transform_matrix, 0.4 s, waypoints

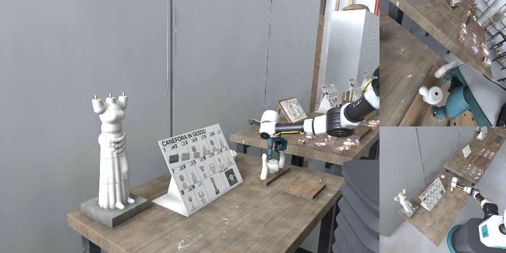R 259 -764 111, 0 0 -100, -50 -86 0, 41, tips 15 8 124, 15 85 126, 6 43 74, -10 40 66, -21 39 59. Base. Camera 438 736 585, 16 -96 -22, -99 -16 1
matrix: 0.864 -0.504 0.000 0.259 -0.504 -0.864 0.003 -0.764 -0.002 -0.003 -1.000 0.111; gripper: 0.041; thumb: 0.015 0.008 0.124; index: 0.015 0.085 0.126; middle: 0.006 0.043 0.074; ring: -0.010 0.040 0.066; little: -0.021 0.039 0.059
base: 0.000 0.000 0.000

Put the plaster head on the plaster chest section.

matrix: 0.845 -0.535 0.001 0.254 -0.535 -0.845 -0.002 -0.764 0.002 0.001 -1.000 0.061; middle: 0.006 0.043 0.075
